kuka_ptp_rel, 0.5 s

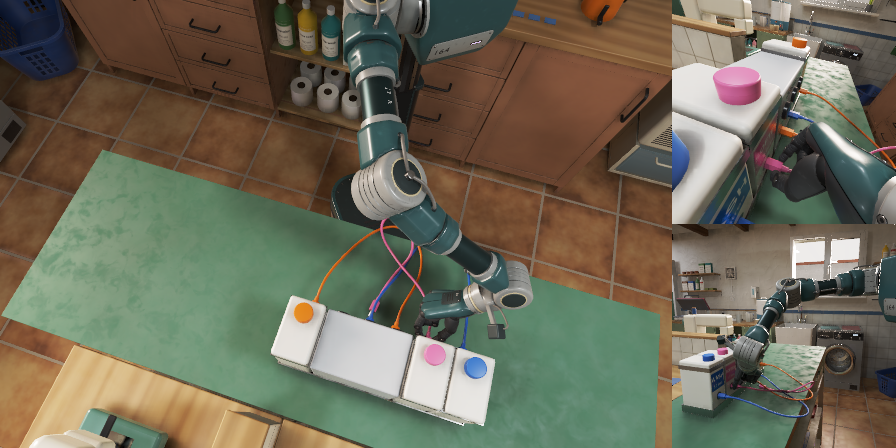R joints 84 17 -121 67 -107 95 11, 607 -198 948, 38 -26 -89, -57 -82 -1, 7, tips 19 32 124, 16 63 126, 7 46 62, -10 43 56, -22 42 51. Torso joints 830. Base. Camera 695 -440 1945, -37 12 -92, 31 95 0

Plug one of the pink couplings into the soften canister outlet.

PTP_REL {A1 -0.04, A2 -0.04, A3 0.00, A4 -0.16, A5 0.00, A6 -0.05, A7 -0.11}
GRIP(16.7)
SET_thumb({thumb_x -3.6, thumb_y -8.7, thumb_z 0.9})
SET_index({index_x -0.6, index_y 4.4, index_z -0.6})
SET_middle({middle_x 0.1, middle_y -1.6, middle_z 7.3})
SET_ring({ring_x 0.4, ring_y -2.9, ring_z 8.2})
SET_little({little_x 0.0, little_y -2.8, little_z 6.8})
SET_base({forward -0.3, left 0.1, turn_left 0.01})
